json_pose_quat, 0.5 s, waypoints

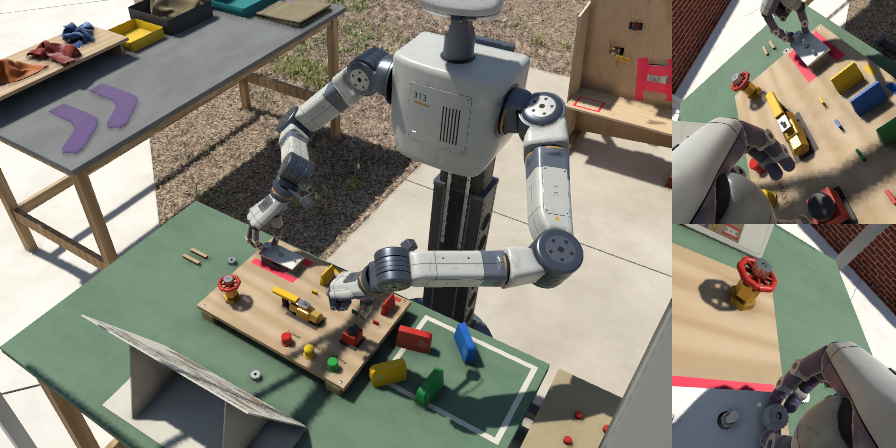R 434 -314 927, 0 0 -100, 88 -48 0, 22, tips 15 27 124, 23 64 125, 6 65 125, -10 42 56, -22 42 51. L 550 30 992, 0 -1 -100, 0 100 -1, 41, tips 15 -19 124, 24 -75 126, 7 -74 125, -10 -40 66, -22 -39 60. Base. Camera 1294 532 2013, -61 -44 -65, -57 82 -3
{"right": {"position": [0.434, -0.314, 0.927], "rotation": [0.002, 0.861, 0.509, 0.000], "gripper": 0.022, "thumb": [0.015, 0.027, 0.124], "index": [0.023, 0.064, 0.125], "middle": [0.006, 0.065, 0.125], "ring": [-0.010, 0.042, 0.056], "little": [-0.022, 0.042, 0.051]}, "left": {"position": [0.550, 0.030, 0.992], "rotation": [0.000, 0.000, -1.000, 0.004], "gripper": 0.041, "thumb": [0.015, -0.019, 0.124], "index": [0.024, -0.075, 0.126], "middle": [0.007, -0.074, 0.125], "ring": [-0.010, -0.040, 0.066], "little": [-0.022, -0.039, 0.060]}, "base": [0.000, 0.000, 0.000]}

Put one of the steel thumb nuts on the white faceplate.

{"right": {"position": [0.434, -0.314, 0.928], "rotation": [0.000, 0.507, 0.862, -0.001], "gripper": 0.023, "thumb": [0.016, 0.027, 0.124], "index": [0.023, 0.065, 0.125], "middle": [0.006, 0.065, 0.124], "ring": [-0.010, 0.043, 0.056]}, "left": {"position": [0.551, 0.030, 0.992], "index": [0.024, -0.075, 0.125], "little": [-0.021, -0.039, 0.060]}}
